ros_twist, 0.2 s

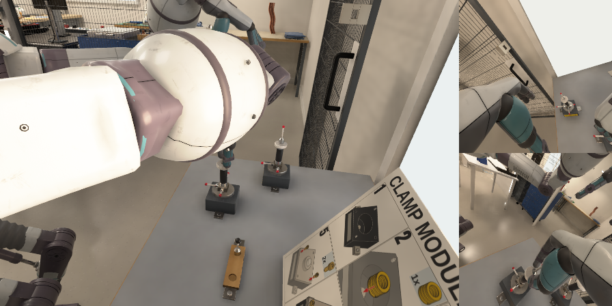R 714 -156 153, 0 0 -100, -5 100 0, 9, tips 22 38 154, 23 79 155, 8 54 93. L 774 14 334, 0 0 -100, -100 0 0, 119, tips 21 14 152, 30 -130 154, 6 -130 154. Base. Camera 582 -694 496, 22 83 -52, 97 -24 3

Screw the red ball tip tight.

right_twist: {linear: {x: 0.000, y: 0.000, z: 0.002}, angular: {x: -0.01, y: 0.01, z: 0.07}}
right_gripper: {position: 0.003}
right_thumb: {thumb_x: -0.001, thumb_y: -0.013, thumb_z: -0.001}
right_index: {index_x: 0.000, index_y: 0.004, index_z: 0.005}
right_middle: {middle_x: -0.004, middle_y: 0.000, middle_z: 0.010}
left_twist: {linear: {x: 0.000, y: 0.000, z: 0.000}, angular: {x: 0.00, y: 0.00, z: 0.00}}
left_gripper: {position: 0.119}
left_thumb: {thumb_x: 0.000, thumb_y: 0.000, thumb_z: 0.000}
left_index: {index_x: 0.000, index_y: 0.000, index_z: 0.000}
left_middle: {middle_x: 0.000, middle_y: 0.000, middle_z: 0.000}
cmd_vel: {linear: {x: 0.000, y: 0.000}, angular: {z: 0.00}}
